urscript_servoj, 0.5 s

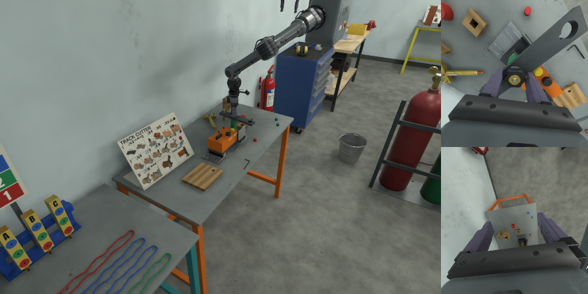R joints -14 141 48 129 -68 51 78, 340 -218 728, 0 0 -100, -100 0 0, 94. L joints 44 72 -81 86 -54 -11 136, 363 503 216, 0 0 -100, -59 81 0, 49. Torso joints 781. Base. Camera -467 1916 1079, 45 -68 -57, -84 -55 -1
servoj([-0.2377, 2.4616, 0.8410, 2.2451, -1.1817, 0.8869, 1.3662]) # right
rq_move(0) # right
servoj([0.7766, 1.2517, -1.4160, 1.5073, -0.9426, -0.1899, 2.3734]) # left
rq_move(121) # left
set_torso([0.781])
set_base([0.000, 0.000, 0.0000])

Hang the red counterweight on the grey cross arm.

servoj([0.7595, 1.2492, -1.3952, 1.5033, -0.9458, -0.1931, 2.5106]) # left
rq_move(168) # left
